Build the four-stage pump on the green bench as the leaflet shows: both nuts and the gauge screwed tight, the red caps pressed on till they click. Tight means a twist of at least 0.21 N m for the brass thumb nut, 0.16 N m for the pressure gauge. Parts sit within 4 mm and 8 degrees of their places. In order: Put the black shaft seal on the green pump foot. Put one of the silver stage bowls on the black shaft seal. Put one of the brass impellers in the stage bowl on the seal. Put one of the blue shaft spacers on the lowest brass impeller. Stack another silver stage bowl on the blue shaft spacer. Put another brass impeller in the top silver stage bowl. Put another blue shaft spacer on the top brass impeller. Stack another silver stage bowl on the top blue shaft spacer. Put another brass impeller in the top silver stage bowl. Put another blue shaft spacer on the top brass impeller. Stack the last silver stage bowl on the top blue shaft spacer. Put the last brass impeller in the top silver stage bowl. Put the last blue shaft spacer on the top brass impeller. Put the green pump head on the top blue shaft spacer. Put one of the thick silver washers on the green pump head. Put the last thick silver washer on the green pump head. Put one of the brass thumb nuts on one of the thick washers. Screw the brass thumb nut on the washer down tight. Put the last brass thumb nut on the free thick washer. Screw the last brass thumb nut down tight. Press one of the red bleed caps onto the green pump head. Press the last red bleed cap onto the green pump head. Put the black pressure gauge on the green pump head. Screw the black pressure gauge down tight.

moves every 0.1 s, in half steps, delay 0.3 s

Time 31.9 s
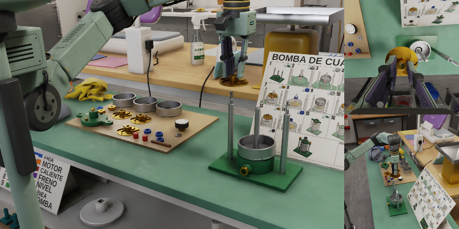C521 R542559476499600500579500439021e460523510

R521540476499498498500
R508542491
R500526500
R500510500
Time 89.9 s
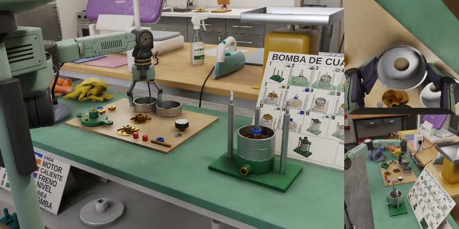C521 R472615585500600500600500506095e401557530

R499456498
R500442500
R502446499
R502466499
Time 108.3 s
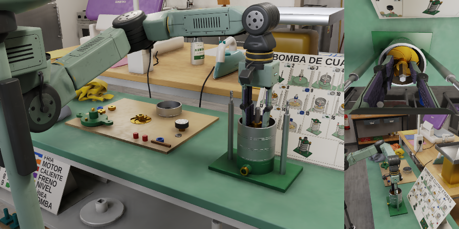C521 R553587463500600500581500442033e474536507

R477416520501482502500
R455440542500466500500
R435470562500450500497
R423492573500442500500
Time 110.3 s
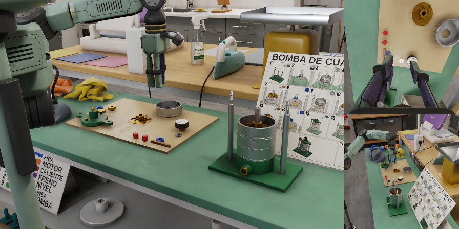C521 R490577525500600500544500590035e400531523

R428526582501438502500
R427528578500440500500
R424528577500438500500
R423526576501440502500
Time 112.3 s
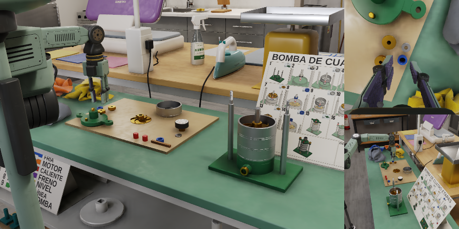C521 R427610587500600500404500528035e372544516

R497528500
R497530500
R498524501
R500514500
hold
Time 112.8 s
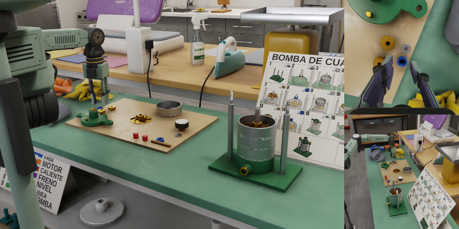C521 R427612587500600500404500528035e372546516

hold
R500498500500500500483
hold
R500500500
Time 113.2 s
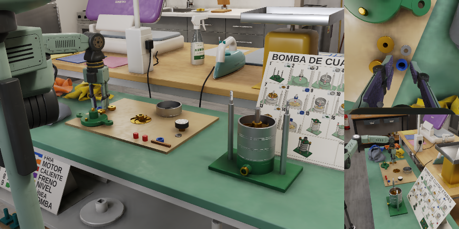C521 R427616587500600500404500528035e372547516

hold
hold
hold
hold
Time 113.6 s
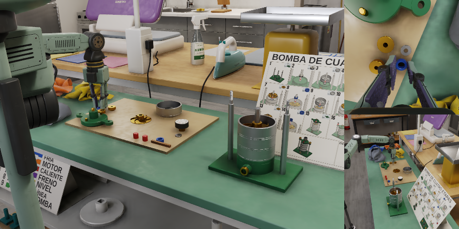C521 R427616587500600500404500528022e372547516

hold
R501478502
R501456502
R501444502
R500452500
R500472500
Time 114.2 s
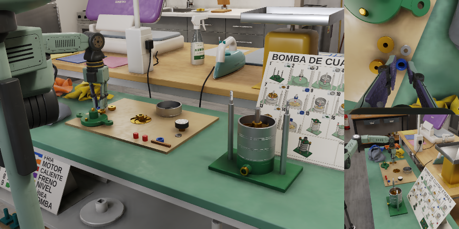C521 R427616587500600500404500528022e372547516

R500490500
hold
hold
R509476492500504500500
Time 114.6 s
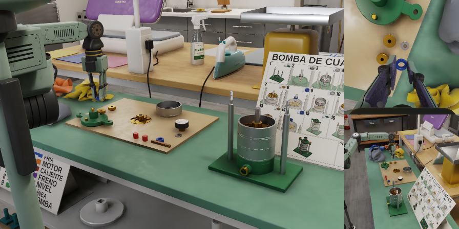C521 R427605587500600500404500528022e373542515

R521454482500512500500
R541450459500532500500
R561464439500550500500
R571470427500560500500
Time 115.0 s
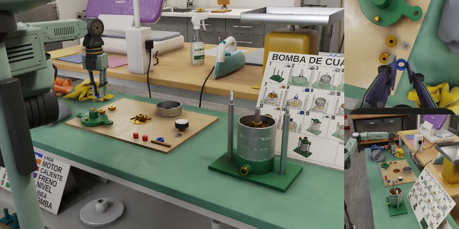C521 R429602586500600500405500531022e373541515

R573470422499562498500
R573472425497560500500
R574474427497558500500
R574476427499558498500
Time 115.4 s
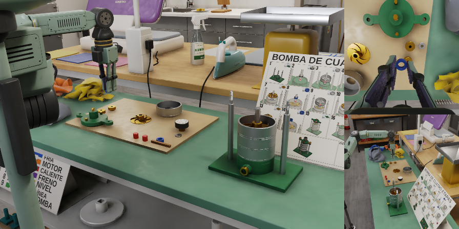C521 R442594573500600501422499563022e373536513

R573474428500560500500
R574472427500560500500
R577472430497560500500
R575474431497560500500
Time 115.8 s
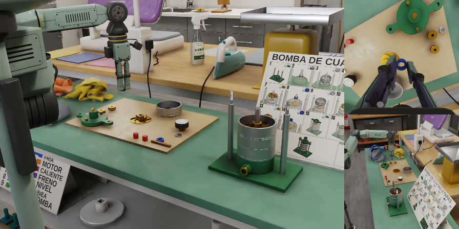C521 R457588557500600501456499590022e377534515

R575474428500558500500
R577472427500558500500
R574474430500558500500
R575476428499560498500
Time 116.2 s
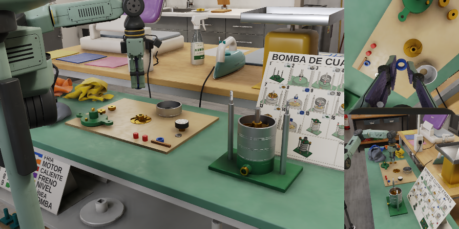C521 R473582542500600500500500600022e385532518

R574476430499560498500
R574474427499560498500
R571476427500558500500
R571476424500560500500
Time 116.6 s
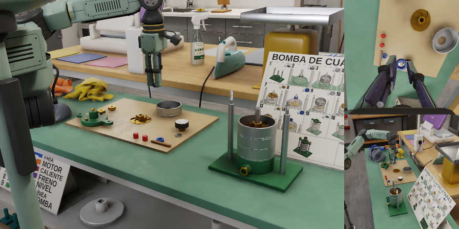C521 R490576527500600501543499590022e398530522

R570478425500558500500
R571476424500558500500
R573472422500560500500
R576472423499560498500
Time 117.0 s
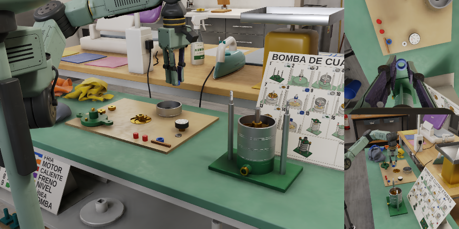C521 R503572513500600501574500567022e416529525

R574478427499558498500
R574482427500560500500
R574488424500560500500
R579492423500560500500
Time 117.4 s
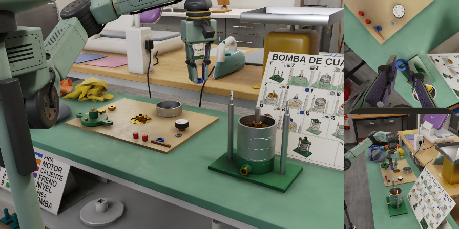C521 R521565495500600500597500523022e436528523

R581496426500558497500
R580498427500558497500
R575502428500556497500
R559514440499546498500
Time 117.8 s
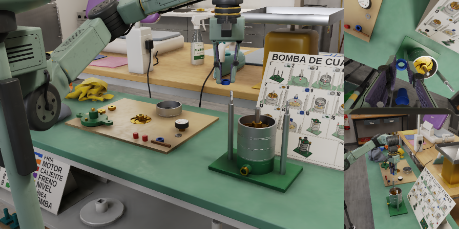C521 R538563478499600500598501479022e457529515

R538530459499532498500
R520540480500516497500
R506542495
R498528501500500500500
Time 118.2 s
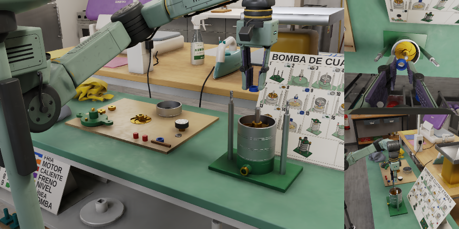C521 R552564464499600500583500444022e475531504

hold
hold
hold
hold
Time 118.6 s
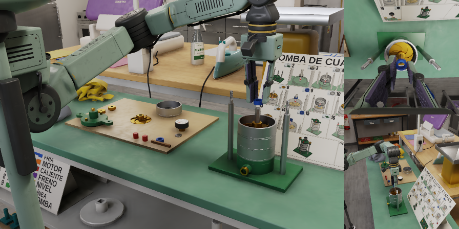C521 R553571463500600500580500441022e477535504

R501508502
R501516502
R501518502
R501516502
R500518500
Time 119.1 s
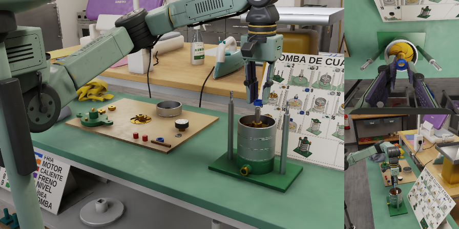C521 R554572463500600500580500441022e477535505

R497518500
hold
R500502500
hold
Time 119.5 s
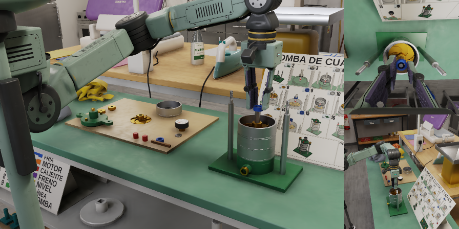C521 R554576463500600500581500441022e477537505

hold
R500520500
R502538499
R500538500
R500526500
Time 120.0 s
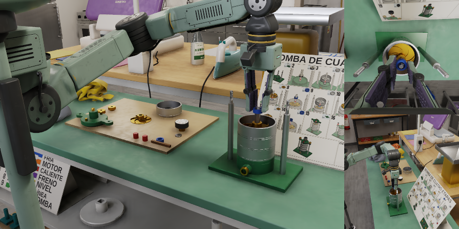C521 R553577463500600500581500441022e477537506

R500512500
hold
hold
R498506501500500500514
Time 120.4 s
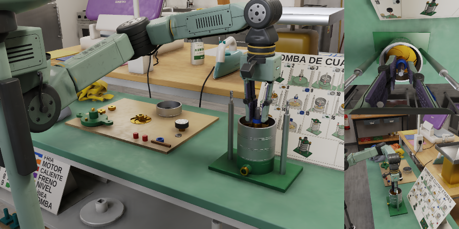C521 R554584463500600500580500441022e477541507

R498506501500500500513
hold
hold
hold
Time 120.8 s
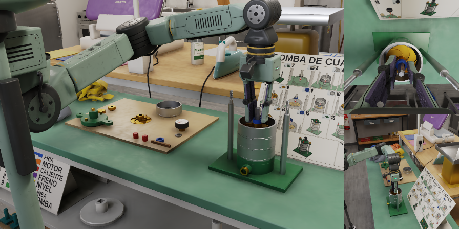C521 R553584463500600500580500441023e477541507

hold
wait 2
R502474499
R500444500
R500412503
